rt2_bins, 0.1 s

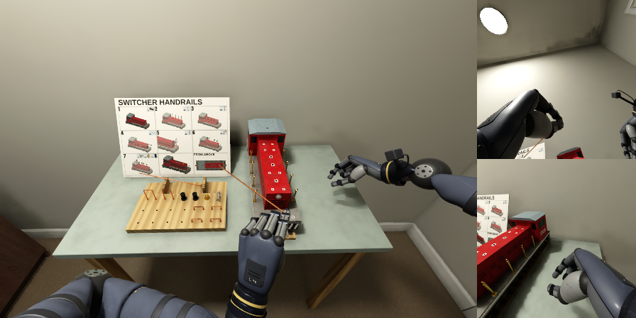R 565 -311 914, 4 64 -77, 100 0 6, 4, tips 15 32 125, 16 60 125, 6 43 74, -10 40 66, -21 39 59. L 358 -99 1030, 87 -48 -9, -14 -6 -99, 0, tips 15 -42 125, 17 -53 126, 7 -45 67, -10 -41 59, -21 -40 54. Base. Camera 134 -2 1375, 76 -2 -65, -2 -100 0

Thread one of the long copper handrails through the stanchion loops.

0 128 128 128 128 128 128 243 128 128 128 128 128 128 128 128 128 128 128 128 128 128 128 123 124 128 128 128 118 255 128 128 128 128 128 128 128 128 128 128 128 128 128 128 128 128 128 128
